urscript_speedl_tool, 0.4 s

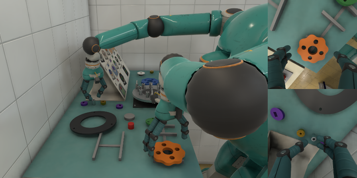R -181 403 869, -6 99 14, -90 1 -43, 23, tips 0 -20 145, 12 19 146, -12 19 146. L 99 398 523, -1 100 0, 86 1 51, 119, tips 0 69 145, 12 -67 147, -12 -67 147. Base. Camera 452, 0 39 92, 100 0 0

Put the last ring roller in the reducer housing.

speedl(in_tool([0.003, 0.005, 0.030, 0.00, 0.00, 0.00]), a=5) # right
rq_move(209) # right
set_thumb([0.000, 0.000, 0.000]) # right
set_index([0.000, 0.000, 0.000]) # right
set_middle([0.000, 0.000, 0.000]) # right
speedl(in_tool([0.000, 0.005, 0.030, 0.00, 0.00, 0.00]), a=5) # left
rq_move(16) # left
set_thumb([0.000, 0.000, 0.000]) # left
set_index([0.000, 0.000, 0.000]) # left
set_middle([0.000, 0.000, 0.000]) # left
set_base([0.000, 0.000, 0.000])
